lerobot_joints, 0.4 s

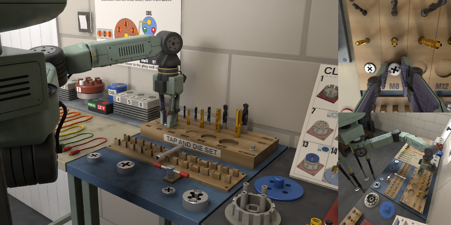R joints -55 102 86 80 78 96 -26, 794 142 55, 0 0 -100, 0 -100 0, 23. Torso joints 619. Base. Camera -40 -521 416, 75 59 -30, 62 -78 1
{"j1.pos": -54.8, "j2.pos": 102.4, "j3.pos": 86.2, "j4.pos": 79.6, "j5.pos": 78.5, "j6.pos": 95.9, "j7.pos": -26.1, "grip.pos": 19, "t1.pos": 618.9, "forward.pos": 0.0, "left.pos": 0.0, "turn_left.pos": 0.0}

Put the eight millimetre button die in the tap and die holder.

{"j1.pos": -54.9, "j2.pos": 102.3, "j3.pos": 86.3, "j4.pos": 79.8, "j5.pos": 78.6, "j6.pos": 95.6, "j7.pos": -26.4, "grip.pos": 32, "t1.pos": 618.9, "forward.pos": -0.1, "left.pos": 0.0, "turn_left.pos": 0.0}
